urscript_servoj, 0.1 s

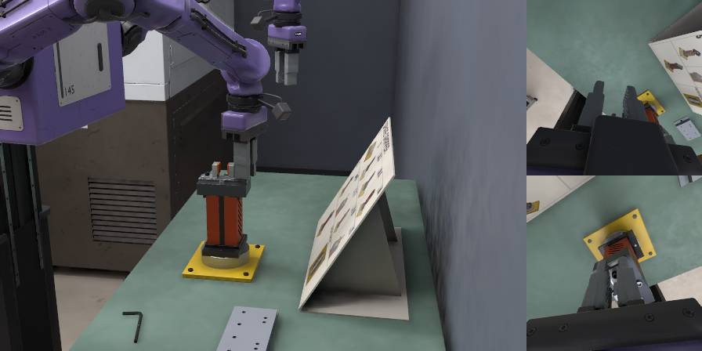R joints 119 8 55 94 101 72 60, 462 11 203, 0 0 -100, -19 -98 0, 14. L joints 147 65 40 109 78 106 -134, 459 338 331, 0 0 -100, 72 -69 0, 28. Torso joints 823. Base. Camera 838 -1147 593, -27 91 -31, 96 28 0
servoj([2.0685, 0.1311, 0.9556, 1.6407, 1.7541, 1.2498, 1.0506]) # right
rq_move(218) # right
servoj([2.5659, 1.1347, 0.7037, 1.9028, 1.3569, 1.8500, -2.3319]) # left
rq_move(179) # left
set_torso([0.823])
set_base([0.000, 0.000, 0.0000])

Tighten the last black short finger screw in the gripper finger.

servoj([2.0464, 0.1308, 0.9833, 1.6342, 1.7189, 1.2745, 0.5524]) # right
servoj([2.5667, 1.1353, 0.7034, 1.9037, 1.3565, 1.8505, -2.3318]) # left
set_base([0.000, 0.000, -0.0001])
